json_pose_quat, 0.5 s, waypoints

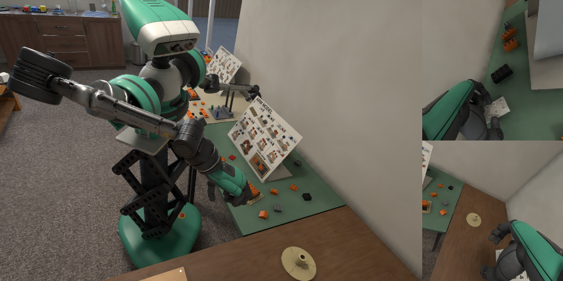R 423 -360 391, 0 0 -100, 94 35 0, 50, tips 15 14 124, 24 79 125, 7 79 125, -10 41 66, -21 39 59. L 373 667 29, 0 0 -100, -97 23 -1, 16, tips 17 -25 107, 18 -67 108, 6 -45 64, -10 -42 57, -22 -42 52. Base. Camera 487 -772 884, -23 76 -60, 92 37 11
{"right": {"position": [0.423, -0.360, 0.391], "rotation": [0.001, -0.572, -0.821, 0.000], "gripper": 0.050, "thumb": [0.015, 0.014, 0.124], "index": [0.024, 0.079, 0.125], "middle": [0.007, 0.079, 0.125], "ring": [-0.010, 0.041, 0.066], "little": [-0.021, 0.039, 0.059]}, "left": {"position": [0.373, 0.667, 0.029], "rotation": [0.001, -0.620, 0.784, -0.003], "gripper": 0.016, "thumb": [0.017, -0.025, 0.107], "index": [0.018, -0.067, 0.108], "middle": [0.006, -0.045, 0.064], "ring": [-0.010, -0.042, 0.057], "little": [-0.022, -0.042, 0.052]}, "base": [0.000, 0.000, 0.000]}

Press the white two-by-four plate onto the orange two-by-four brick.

{"right": {"position": [0.423, -0.361, 0.391], "ring": [-0.010, 0.041, 0.065], "little": [-0.020, 0.039, 0.059]}, "left": {"position": [0.293, 0.623, 0.114], "rotation": [0.000, -0.620, 0.785, -0.002], "gripper": 0.001, "thumb": [0.017, -0.027, 0.105], "index": [0.018, -0.062, 0.106], "little": [-0.021, -0.042, 0.052]}}
